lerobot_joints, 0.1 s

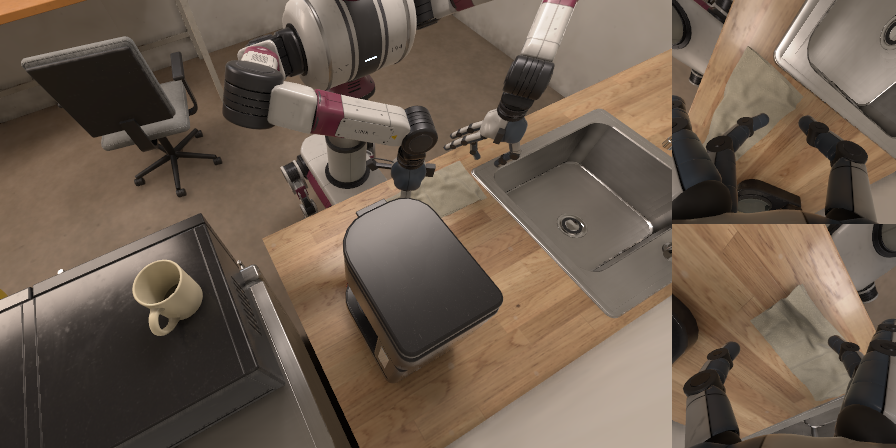R joints 123 23 61 103 -67 -69 -77, 502 -85 997, 0 0 -100, -82 57 0, 104, tips 0 -63 145, 23 101 131, 0 60 147, -23 99 132. L joints 132 28 54 99 120 71 88, 530 149 1044, 0 0 -100, 84 54 0, 34, tips 0 27 145, 23 -103 129, 0 -25 147, -23 -103 129. Torso joints 211. Camera 886 -437 1723, -47 20 -86, 46 88 -5
{"right_j1.pos": 123.2, "right_j2.pos": 23.5, "right_j3.pos": 60.6, "right_j4.pos": 103.0, "right_j5.pos": -67.1, "right_j6.pos": -69.0, "right_j7.pos": -76.7, "right_grip.pos": 83, "right_thumb_x.pos": 0.0, "right_thumb_y.pos": -62.5, "right_thumb_z.pos": 145.5, "right_index_x.pos": 23.0, "right_index_y.pos": 101.1, "right_index_z.pos": 130.6, "right_middle_x.pos": 0.0, "right_middle_y.pos": 59.5, "right_middle_z.pos": 146.8, "right_ring_x.pos": -23.0, "right_ring_y.pos": 99.0, "right_ring_z.pos": 132.4, "left_j1.pos": 131.8, "left_j2.pos": 28.4, "left_j3.pos": 53.6, "left_j4.pos": 99.1, "left_j5.pos": 120.5, "left_j6.pos": 71.2, "left_j7.pos": 87.7, "left_grip.pos": 27, "left_thumb_x.pos": 0.0, "left_thumb_y.pos": 26.5, "left_thumb_z.pos": 145.1, "left_index_x.pos": 23.0, "left_index_y.pos": -102.7, "left_index_z.pos": 128.8, "left_middle_x.pos": 0.0, "left_middle_y.pos": -25.2, "left_middle_z.pos": 146.9, "left_ring_x.pos": -23.0, "left_ring_y.pos": -102.7, "left_ring_z.pos": 128.9, "t1.pos": 210.8}

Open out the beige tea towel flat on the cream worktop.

{"right_j1.pos": 123.5, "right_j2.pos": 23.8, "right_j3.pos": 59.8, "right_j4.pos": 103.3, "right_j5.pos": -67.1, "right_j6.pos": -68.4, "right_j7.pos": -74.1, "right_grip.pos": 70, "right_thumb_x.pos": 0.0, "right_thumb_y.pos": -56.5, "right_thumb_z.pos": 145.4, "right_index_x.pos": 23.0, "right_index_y.pos": 103.0, "right_index_z.pos": 129.5, "right_middle_x.pos": 0.0, "right_middle_y.pos": 48.5, "right_middle_z.pos": 146.8, "right_ring_x.pos": -23.0, "right_ring_y.pos": 101.9, "right_ring_z.pos": 129.3, "left_j1.pos": 131.2, "left_j2.pos": 27.2, "left_j3.pos": 52.0, "left_j4.pos": 97.4, "left_j5.pos": 121.2, "left_j6.pos": 69.3, "left_j7.pos": 95.5, "left_grip.pos": 27, "left_thumb_x.pos": 0.0, "left_thumb_y.pos": 26.3, "left_thumb_z.pos": 145.1, "left_index_x.pos": 23.0, "left_index_y.pos": -102.7, "left_index_z.pos": 128.7, "left_middle_x.pos": 0.0, "left_middle_y.pos": -25.0, "left_middle_z.pos": 147.0, "left_ring_x.pos": -23.0, "left_ring_y.pos": -102.9, "left_ring_z.pos": 128.7, "t1.pos": 210.8}
